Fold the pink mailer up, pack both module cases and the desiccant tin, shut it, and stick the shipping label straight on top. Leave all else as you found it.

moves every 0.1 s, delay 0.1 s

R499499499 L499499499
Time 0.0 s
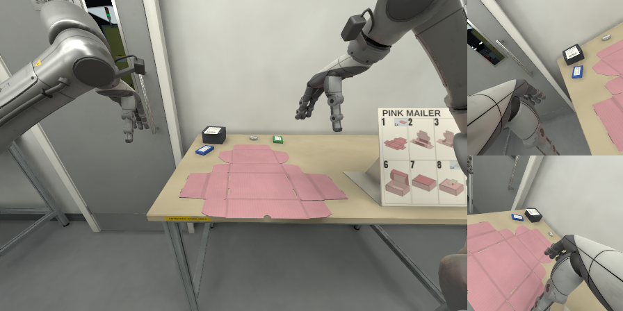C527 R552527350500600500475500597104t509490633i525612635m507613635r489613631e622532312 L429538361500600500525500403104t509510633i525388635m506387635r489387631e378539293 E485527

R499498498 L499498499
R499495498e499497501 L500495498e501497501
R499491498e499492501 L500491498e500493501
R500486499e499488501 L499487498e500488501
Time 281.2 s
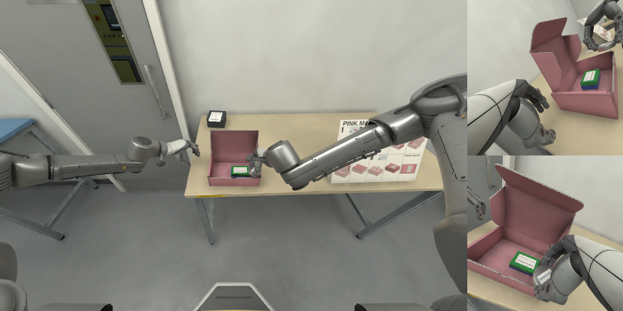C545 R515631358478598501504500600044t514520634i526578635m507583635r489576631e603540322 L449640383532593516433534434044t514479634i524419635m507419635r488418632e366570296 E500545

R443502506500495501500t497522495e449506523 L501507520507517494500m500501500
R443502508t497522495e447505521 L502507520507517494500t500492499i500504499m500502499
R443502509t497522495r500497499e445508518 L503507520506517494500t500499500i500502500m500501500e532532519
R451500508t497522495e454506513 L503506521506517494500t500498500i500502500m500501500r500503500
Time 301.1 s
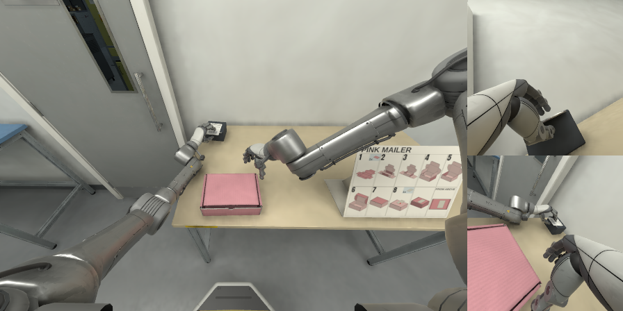C545 R520625354500600500454500589085t510500634i525601635m507601636r489602632e606526318 L468642435548548573486586452026t515470634i525428635m507426635r488429632e433622304 E500545

Lt499500500m500500501r500502500
Lt500497500i500501500m500501500r500503500
Lt500500501i500502500m500502500r500503500
Lt500498501i500504500m500505500r500502500
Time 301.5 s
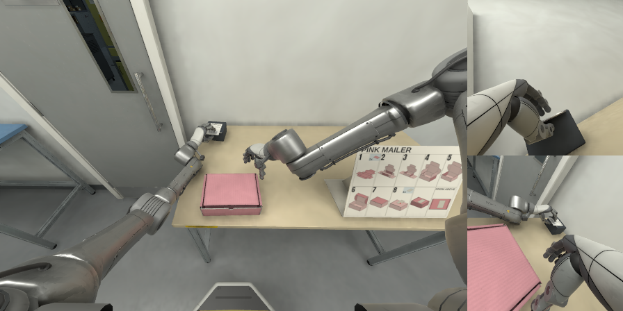C545 R520625354500600500454500589085t510500634i525601635m507601636r489602632e606526318 L468642435548548573486586452021t516466633i525430635m507428635r488431632e433622304 E500545

hold
Lt500499500i500501500m499500500
Lt501494498i500503499m500501499r500505500
Lt501497500i500502500m500503500r500504500
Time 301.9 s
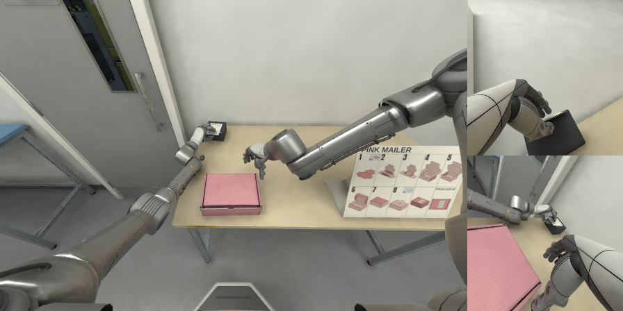C545 R520625354500600500454500589085t510500634i525601635m507601636r489602632e606526318 L468642435548548573486586452016t516464634i525434635m506431635r488434632e433622304 E500545

Lt500497500i500503500m500504500r500506500
Lt500499501i500503501m500504501r500506500
Lt500497500i500504500m500504500r500506500
Lt501496500i500505500m500505500r500501499
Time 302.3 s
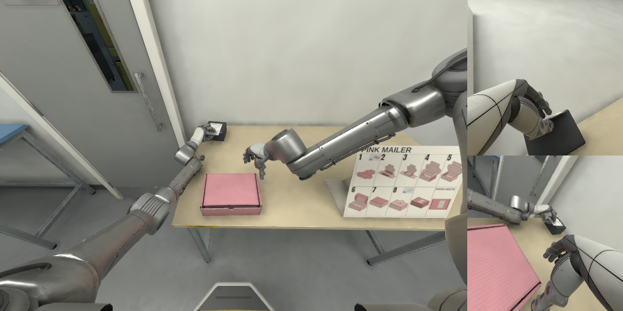C545 R520625354500600500454500589085t510500634i525601635m507601636r489602632e606526318 L468642435548548573486587452009t517461634i525437636m506435636r488439632e433622304 E500545

Lt501496500i500505500m500505500
Lt500501500i500505500m500505500
Lt500499500i500501500m500501500
Lt501494498i499502499m500501499
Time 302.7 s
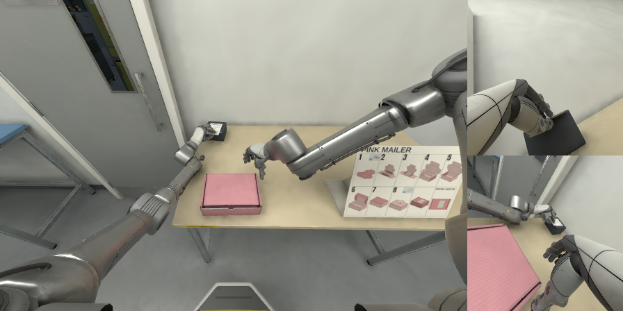C545 R520625354500600500454500589085t510500634i525601635m507601636r489602632e606526318 L468642435548548573486587452003t517461635i525442636m506440636r488439631e433622304 E500545

Lt501488496i499503498m500502498
Lt501488496i499505498m500504498r500501500
Lt501491497m500505498
L500499497t500492498i499506498r500502499
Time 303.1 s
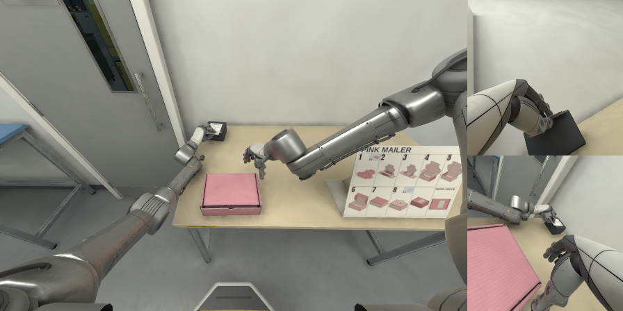C545 R520625354500600500454500589085t510500634i525601635m507601636r489602632e606526318 L468642435548548573486587452000t518456633i525441635m507439636r488439631e433622304 E500545

L499495491t500492498
L498490484t500492498
L497485478t500492497i499508497m500505498
L496480477t500492497
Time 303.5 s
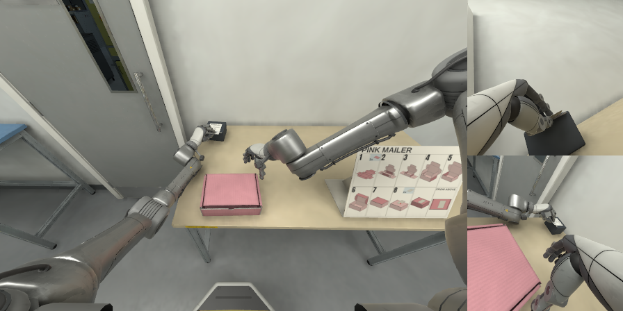C545 R520625354500600500454500589085t510500634i525601635m507601636r489602632e606526317 L467639430548549573486586451000t518455634i525443635m507441635r488441630e428627297 E500545

L497472477t500492497i499506498r500499500
L497465478t500492497
L497460478t500492497
L497461478501501500500t500492497
